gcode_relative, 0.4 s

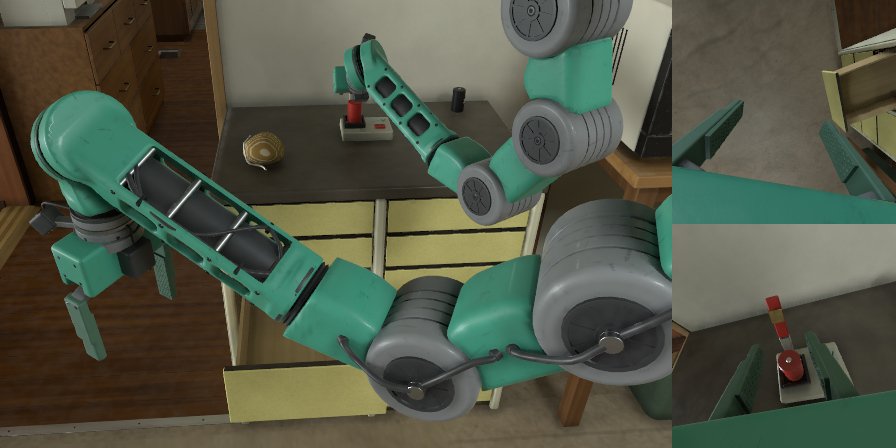R 202 -812 451, 1 -85 -52, -100 -1 1, 54. L 545 -38 468, 1 -8 -100, -58 -81 6, 104. Base. Camera 341 516 953, -6 -83 -55, -100 7 0

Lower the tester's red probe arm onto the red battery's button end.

T1 G91 G1 X0.0 Y-14.4 Z28.2 A12.6 B0.0 C-0.2 S13.7
